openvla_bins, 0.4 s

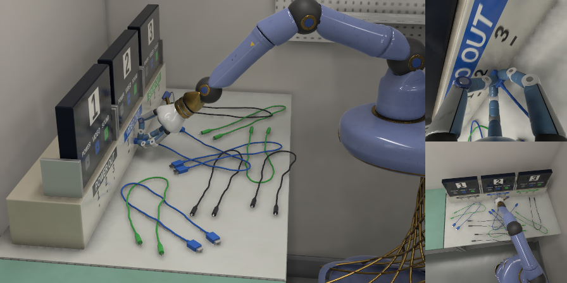R -204 -7 1900, -77 54 34, 62 74 25, 9, tips 0 -6 140, 15 3 144, -15 3 144. Base. Camera 1645, 1 -91 -42

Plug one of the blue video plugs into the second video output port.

130 128 128 128 128 128 0 128 123 130 146 134 139 109 134 139 128 128 128
